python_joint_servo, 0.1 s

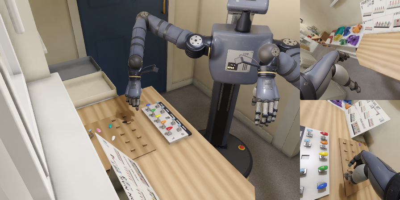R joints 56 119 -76 124 94 -33 3, 338 -487 101, -3 1 -100, 100 8 -3, 13, tips 15 28 124, 15 67 126, 7 44 74, -10 40 66, -21 40 59. L joints 82 15 -55 105 49 -115 66, 527 24 277, 0 0 -100, -100 0 0, 96, tips 15 12 123, 21 -106 124, 4 -106 125, -13 -107 122, -28 -104 102. Torso joints 628. Base. Camera 1306 -228 873, -79 -16 -59, -18 98 -2
right.servo_j([0.976, 2.081, -1.318, 2.168, 1.633, -0.572, 0.047])
right.gripper.move(0.013)
right.move_thumb(0.015, 0.028, 0.124)
right.move_index(0.015, 0.067, 0.126)
right.move_middle(0.007, 0.044, 0.074)
right.move_ring(-0.010, 0.040, 0.066)
right.move_little(-0.021, 0.040, 0.059)
left.servo_j([1.437, 0.262, -0.953, 1.826, 0.860, -2.012, 1.155])
left.gripper.move(0.096)
left.move_thumb(0.015, 0.012, 0.123)
left.move_index(0.021, -0.106, 0.124)
left.move_middle(0.004, -0.106, 0.125)
left.move_ring(-0.013, -0.107, 0.122)
left.move_little(-0.028, -0.104, 0.102)
torso.move(0.628)
base.move(0.000, 0.000, 0.000)

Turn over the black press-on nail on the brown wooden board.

right.servo_j([0.930, 2.003, -1.273, 2.048, 1.520, -0.592, 0.243])
right.move_little(-0.021, 0.039, 0.059)
